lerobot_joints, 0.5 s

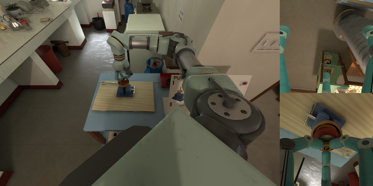R joints 77 48 -81 92 -134 109 139, 529 -300 161, 0 0 -100, 66 75 0, 15, tips 0 -15 132, 14 7 132, -13 7 132. L joints 126 46 -101 109 -102 120 -68, 420 231 428, 0 0 -100, 0 -100 0, 142, tips 0 82 147, 71 -41 147, -71 -41 147. Torso joints 496. Base. Head -41 53. Camera 82 -49 663, 45 -40 -80, -66 -75 0
{"right_j1.pos": 76.8, "right_j2.pos": 48.1, "right_j3.pos": -80.5, "right_j4.pos": 91.7, "right_j5.pos": -133.8, "right_j6.pos": 108.9, "right_j7.pos": 139.4, "right_grip.pos": 10, "right_thumb_x.pos": 0.0, "right_thumb_y.pos": -15.3, "right_thumb_z.pos": 132.0, "right_index_x.pos": 13.9, "right_index_y.pos": 7.2, "right_index_z.pos": 132.4, "right_middle_x.pos": -13.2, "right_middle_y.pos": 7.2, "right_middle_z.pos": 131.9, "left_j1.pos": 126.3, "left_j2.pos": 46.4, "left_j3.pos": -100.7, "left_j4.pos": 109.2, "left_j5.pos": -102.3, "left_j6.pos": 119.8, "left_j7.pos": -68.5, "left_grip.pos": 100, "left_thumb_x.pos": 0.0, "left_thumb_y.pos": 82.0, "left_thumb_z.pos": 146.6, "left_index_x.pos": 71.1, "left_index_y.pos": -41.0, "left_index_z.pos": 146.5, "left_middle_x.pos": -71.1, "left_middle_y.pos": -41.0, "left_middle_z.pos": 146.5, "t1.pos": 496.1, "forward.pos": 0.0, "left.pos": 0.0, "turn_left.pos": 0.0, "pan.pos": -41.3, "tilt.pos": 52.6}

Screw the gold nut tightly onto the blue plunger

{"right_j1.pos": 76.8, "right_j2.pos": 48.1, "right_j3.pos": -80.6, "right_j4.pos": 91.7, "right_j5.pos": -133.8, "right_j6.pos": 108.8, "right_j7.pos": 139.2, "right_grip.pos": 17, "right_thumb_x.pos": 0.0, "right_thumb_y.pos": -19.8, "right_thumb_z.pos": 132.0, "right_index_x.pos": 18.1, "right_index_y.pos": 10.2, "right_index_z.pos": 132.5, "right_middle_x.pos": -16.7, "right_middle_y.pos": 9.2, "right_middle_z.pos": 131.8, "left_j1.pos": 126.3, "left_j2.pos": 46.5, "left_j3.pos": -100.7, "left_j4.pos": 109.2, "left_j5.pos": -102.3, "left_j6.pos": 119.8, "left_j7.pos": -68.4, "left_grip.pos": 100, "left_thumb_x.pos": 0.0, "left_thumb_y.pos": 82.0, "left_thumb_z.pos": 146.6, "left_index_x.pos": 71.1, "left_index_y.pos": -41.0, "left_index_z.pos": 146.5, "left_middle_x.pos": -71.1, "left_middle_y.pos": -41.0, "left_middle_z.pos": 146.5, "t1.pos": 496.1, "forward.pos": 0.0, "left.pos": -0.3, "turn_left.pos": 0.0, "pan.pos": -41.2, "tilt.pos": 52.6}
